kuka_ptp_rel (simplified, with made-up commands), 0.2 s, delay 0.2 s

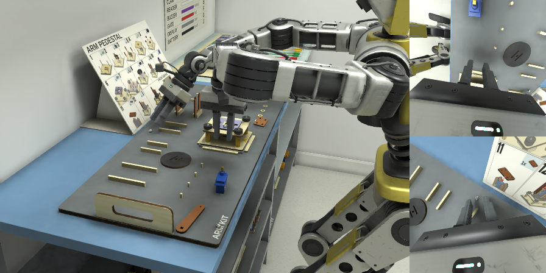R joints 89 9 -106 54 -78 36 -5, 652 29 53, 44 47 -77, 73 -68 0, 26. L joints 107 43 -107 114 -81 80 -20, 397 156 103, 1 0 -100, 100 3 1, 23. Torso joints 360. Base. Camera 97 1110 588, 31 -84 -44, -94 -35 1

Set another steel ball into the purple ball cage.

L: PTP_REL {A1 0.30, A2 10.93, A3 -0.99, A4 2.57, A5 -2.35, A6 2.17, A7 -7.61}
L: GRIP(26.6)
